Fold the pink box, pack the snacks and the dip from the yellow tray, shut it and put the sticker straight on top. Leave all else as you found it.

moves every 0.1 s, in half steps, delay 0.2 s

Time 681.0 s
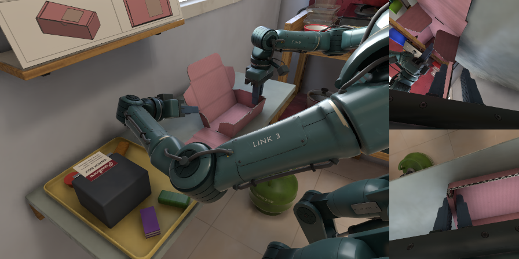C535 R550612448500600499438499422010e620569476 L496603424572537559431544557026e500578329

L517504513
L516504515502498499500
L516506515502498499497
L515508513503498497500
L515508513503498497496
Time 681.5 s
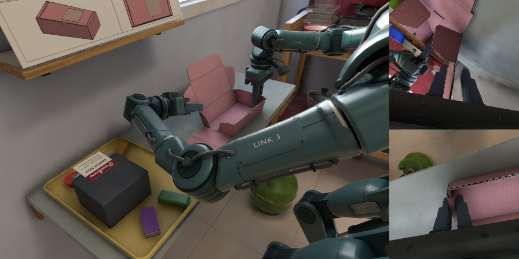C535 R550612448500600499438499422010e620569476 L500604428572535560430544557025e501579331

L513508512
L512506510
hold
hold
hold
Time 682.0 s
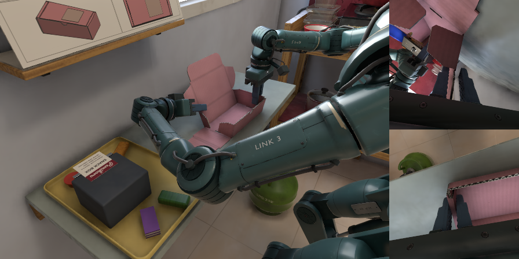C535 R550612448500600499438499422010e620569476 L503605431571533562430544557019e503582332

L500500500501500498490
hold
hold
hold
L500500500499500502493
hold
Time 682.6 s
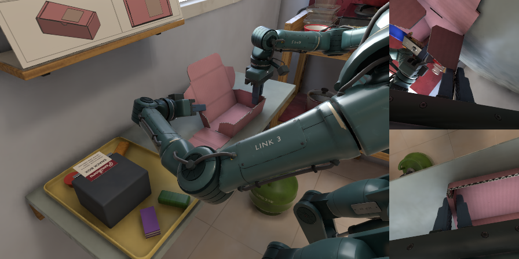C535 R550612448500600499438499422010e620569476 L503605431572532562431544557007e503582332

L500502500500500500500
hold
hold
hold
hold
hold
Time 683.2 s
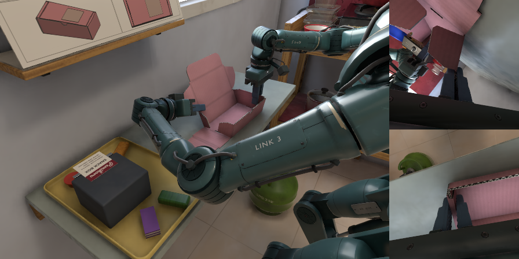C535 R550612448500600499438499422010e620569476 L503605431572532562431544557003e503582332

L500500500502500501500
L501500498503500503500
L502500499505500506500
L503500497506500508500
L506498495507500511500e497498482
L506498495509502511500
L507498496509502511500
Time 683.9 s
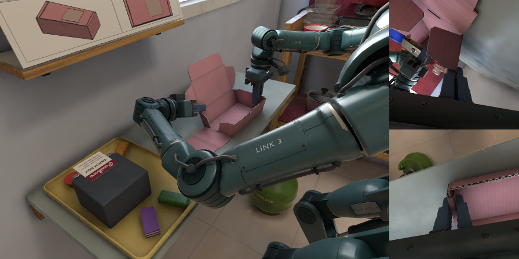C535 R550612448500600499438499422010e620569476 L504605430570533564428539558003e503583330

L507498496509502511500
L508498494509502513500
L510498495510502514500
L510502495510502514500
L512502495510502514500
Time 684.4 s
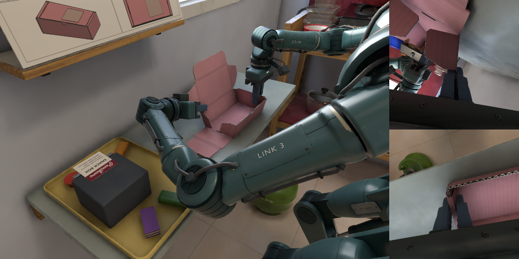C535 R551612448500600499438500422010e620569476 L505604429566534567425526561003e503583325

L512502495512504516500
L514504496512504516500
L514506496512504516500
L514504494514504517500
L514504494512504516500
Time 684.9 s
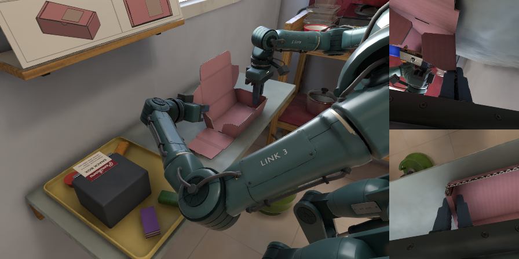C535 R551612448500600499438500422011e620569476 L506604428561536570422511562003e504584321

L514506496509504513500
L513506500506504508500
hold
hold
hold
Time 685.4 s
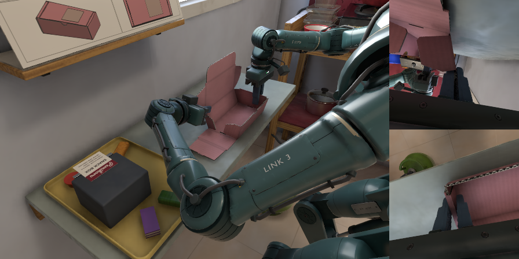C535 R551612448501600499438500422011e620569476 L507603427558536573422499562004e505585317

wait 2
R494498498499500502504
R495498496499500502505
R493496496
R495496496500502500503
R495496496
R497498497500502500504 L502502501
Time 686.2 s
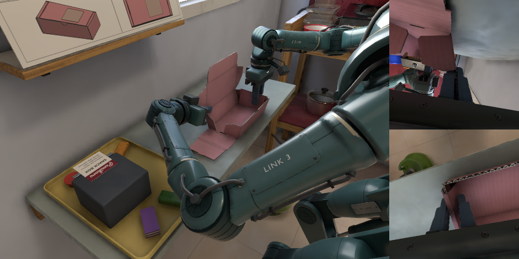C535 R551612448500600499438500422017e620569476 L508604427559536573422499563004e505585317

R495498496
R498498499499500502505
R498496499
R500496500498500501506
R498494499497500503500
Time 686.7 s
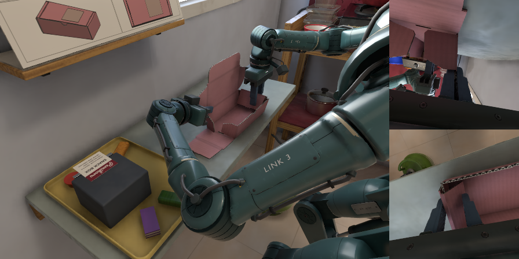C535 R550611447500600499437499422030e619569476 L509604427559536572423499564003e505585317

R498494499494500505504
R501494498
R501496498497500503500
R498498499497500503500
R498498499
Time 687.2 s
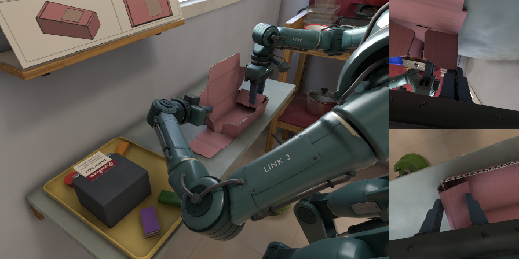C535 R549610447497600496437495422040e620569476 L509604427559536572423499564003e505585317

hold
R500500500500500500505
hold
hold
R500500500500500500497
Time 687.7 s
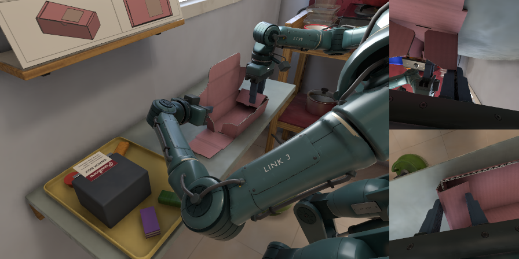C535 R549609447495600494437493422041e621569476 L509604427559536572423499564003e505585317

hold
hold
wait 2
R502502501 L498502499501500502500
L498502499503500503500
R504500499498498499500 L499502498505500506500
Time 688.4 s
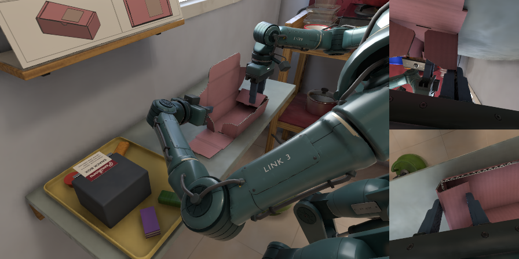C535 R549609447495600494438493422042e621569476 L509604427559536572423499564003e505585317

R505500497 L501502496506500508500
R505502497500498500500 L501502496508498509500
R502502499501498498503 L501502496508498509500
R500502500501498498500 L499502496506500508500
R498504499500500500490 L499502498505500506500
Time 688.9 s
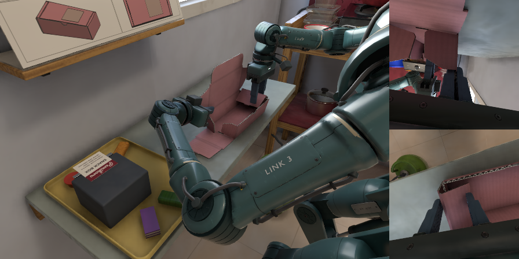C535 R550609446495600493438492422042e622569476 L509604426558536573423493564003e505586315

L499502498503500505500
R502506501500500500489 L498502499
R502506501502500499500
R500506500502500499494
R499506502503500497495
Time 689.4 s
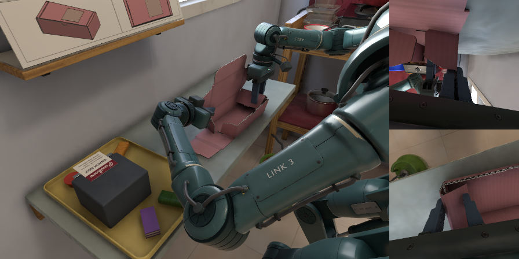C535 R550609446495600494439492421032e622569476 L510603425556536575424487563003e506586314

R501506502506500495495
R503506503506500495500
R503504503506500495491
R501504502
R502504501502498499495
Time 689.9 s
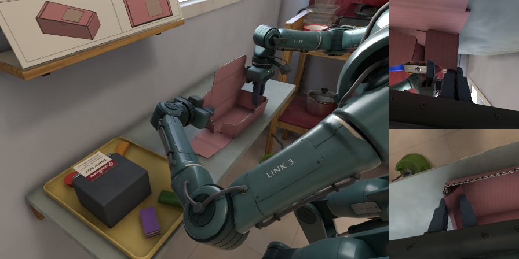C535 R551611447498600497438497421020e621569476 L510603425556536575424487563003e506586314

R502506501
R500506500500500500497
R501506502
hold
R501506502
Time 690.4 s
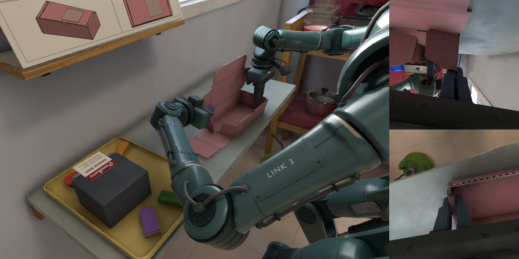C535 R551612447500600500439500421009e620569476 L510603425556536575424486563003e506586314

R501506502500500500497
R501508502
hold
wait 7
L499502502500500500515
L499502502500500500505
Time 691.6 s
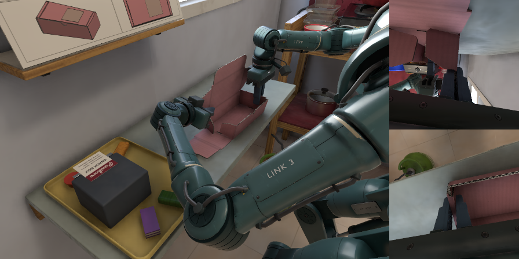C535 R551612447499600500438499421008e621569476 L510603425556536575424487563003e506586314

L499500502500500500509
L500500500
hold
hold
L501498498500500500512
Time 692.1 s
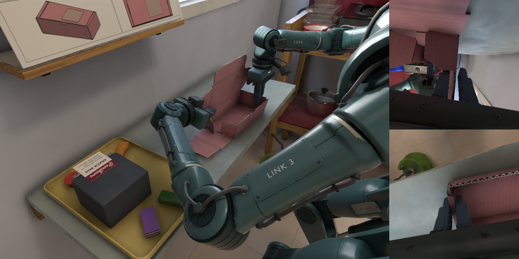C535 R551612447499600500438499421008e621569476 L510604425556536575424487563016e506586314

L502496494498502499500
L503494489496506499519
L505492483495510496500
L506490479493510496522
L505490476491512495500
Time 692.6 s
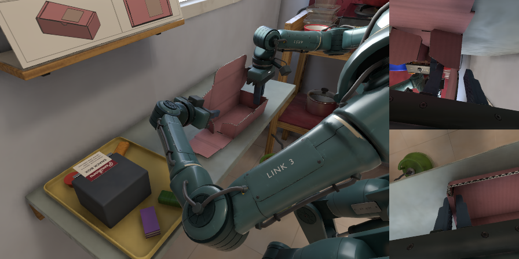C535 R551612447499600500438499421008e621569476 L510603423558537573425488566041e505586313

L507492477492512498521
L506496479492510498500
L506498481495510496523
L505500483495510496500
L505502483495510496522
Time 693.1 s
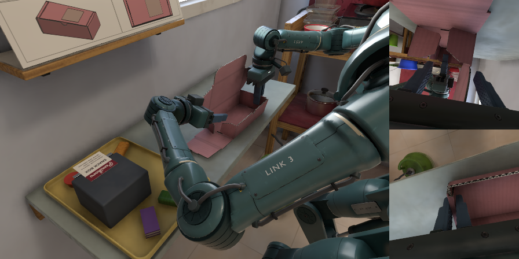C535 R551612447499600500438499421008e621569476 L512601418565540565431495573074e504583312

L505504483496510499500
L503506484496508499511
L503506489496506499500
L502510494498504499500
L501516496498504501500
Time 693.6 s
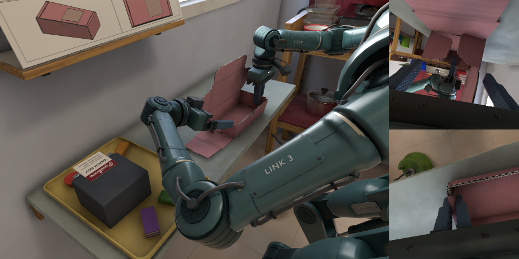C535 R551612447499600500438499421008e621569476 L513601413572541557438500579110e503582312

L502524499e498500501
L502532501498500501500
L499536502498500501500
L500538500499500502500
L500536500499500504500
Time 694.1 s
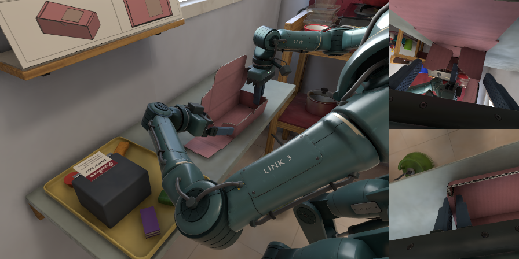C535 R551612447499600500438499421008e621569476 L514606412573542554440500580110e503582312

L498528499
L500518500499496502500
L504510499500494500500
L506504500500494500500
L506502502500494500500
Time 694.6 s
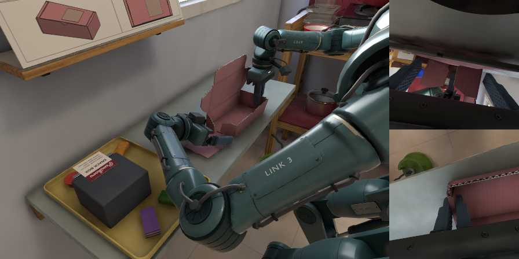C535 R551612447499600500438499421008e621569476 L514614412571544555439500579110e504585312

L504502501500494500500
hold
L500500500
hold
hold
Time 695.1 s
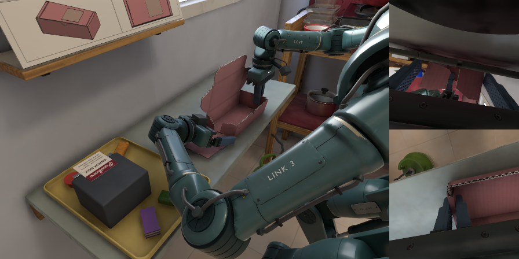C535 R551612447499600500438499421008e621569476 L515615412568544558435500576110e505585310

hold
L501500502500498500500
L503500503500494500500
L503502503498488499500
L503502505498484499500
L505502506500482500500
L506502506500484500500
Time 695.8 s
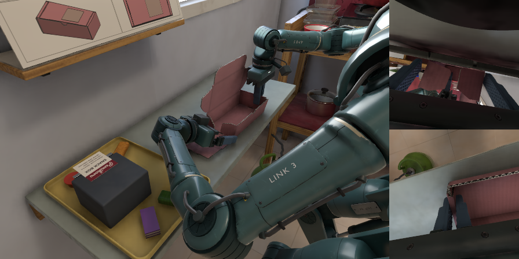C535 R551612447499600500438499421008e621569476 L516615413565544562431500572110e506585308

L505500504500486500500
L503500503500490500500
L501500502500494500500
L501500502
hold
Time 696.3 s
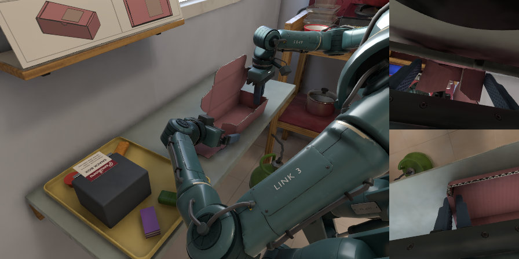C535 R551612447499600500438499421008e621569476 L517615414557544570422500563110e507586303

hold
R501508502499500498504
hold
R500506500500500500497 L498500501500500500497
L498500501
L498500501500500500497
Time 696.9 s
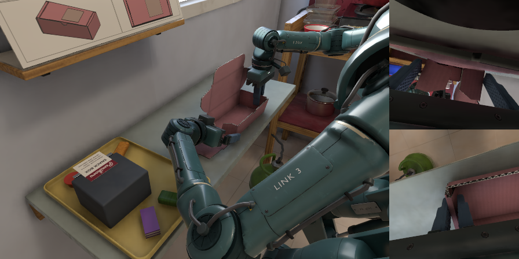C535 R551613448500600499438499421013e621569476 L517615414556544570422500563110e507586303

L499500504
R500500500
hold
L500500500500500500497
hold
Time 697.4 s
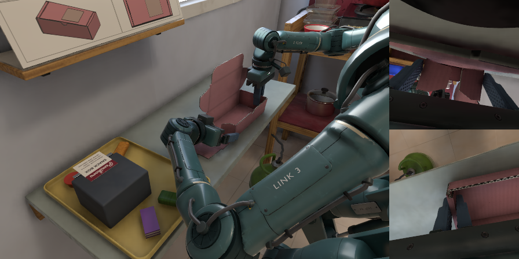C535 R551613448500600500438500421010e621569476 L517615414556544570422500563105e507586303

L500500500500500500496
hold
L500500500500500500495
hold
hold
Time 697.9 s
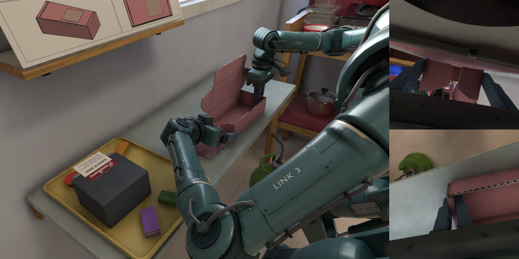C535 R551613448500600499438500421009e621569476 L517615414556544570422500563101e507586303

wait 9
R500500500500498500497
hold
R500502500500500500500
hold
hold
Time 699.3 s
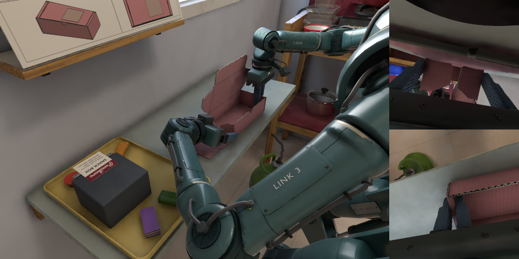C535 R551613448500600500439500421009e621569476 L517615414556544570422500563100e507586303

R500504500
hold
R498506499
R498508499
hold
R498510501
R499512502
R499514502
R500516500
R500518500
R500520500
R500522500
hold
R500522500
R500522500
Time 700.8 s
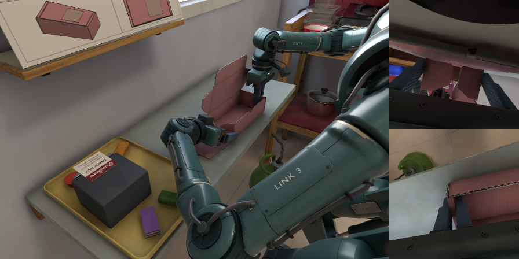C535 R551613448500600500439500421009e621569476 L517615414556544570422500562100e507586303

R500522500
hold
R501522498
hold
hold
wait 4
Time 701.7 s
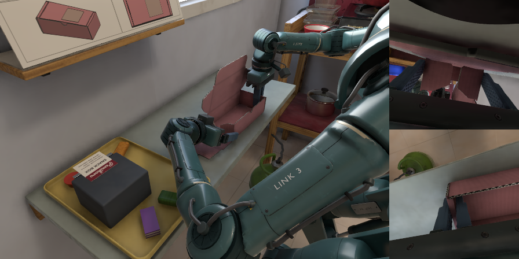C535 R551614448499600500439500421009e621570476 L517615414556544570422500563100e507586303

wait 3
R501520498
hold
R501522498
hold
R501524498
R501526498
R501526498 L499502502
R502526501
R502526501
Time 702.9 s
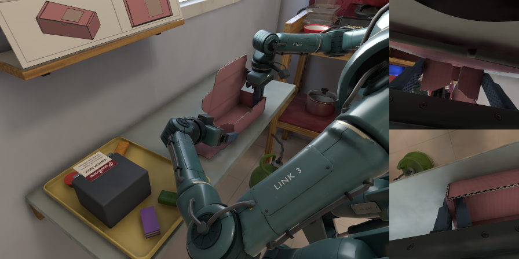C535 R551615448499600500439500421009e621570476 L517615414556544570422500563100e507586303

R502526499
R502526501
R500526500
hold
R502524499
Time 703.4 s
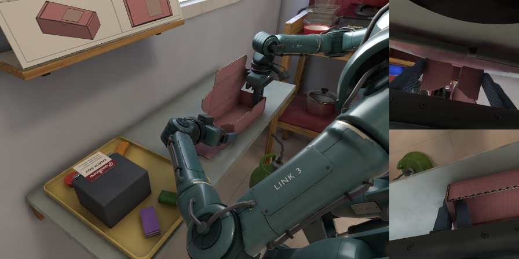C535 R551616448499600500439500421009e621570476 L517615414556544570422500563100e507586303

R502522499
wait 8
L499502502500500500509
hold
L499502502500500500514
hold
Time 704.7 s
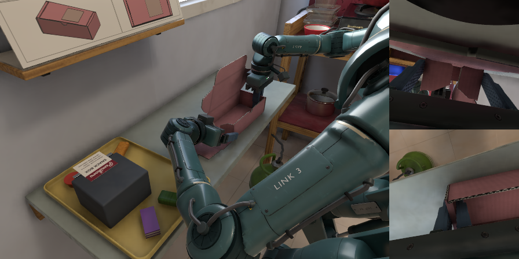C535 R551617448499600500439500421009e621571476 L517615414556544570422500563100e507586303

L500502500500500500494
hold
hold
L499500502
R502522499
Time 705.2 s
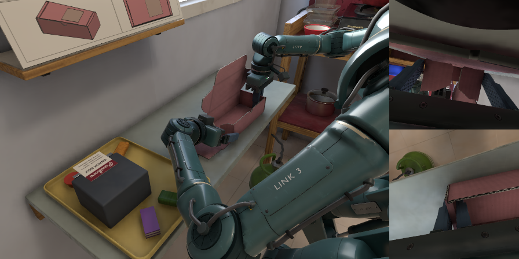C535 R551617448499600500439500421009e621571476 L517615414556544570422500563103e507586303

hold
R502522499
R502524499
hold
R502524499499500498495
R502526499
R502528499
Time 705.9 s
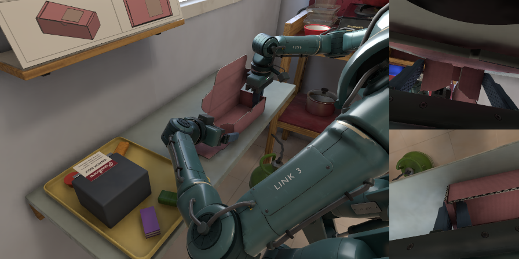C535 R551617448499600500439500421009e621571475 L517615414556544570422500563103e507586303

R502530499
R503532497
hold
R503534497
R503536497
hold
R502536499
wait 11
L497504503
hold
hold
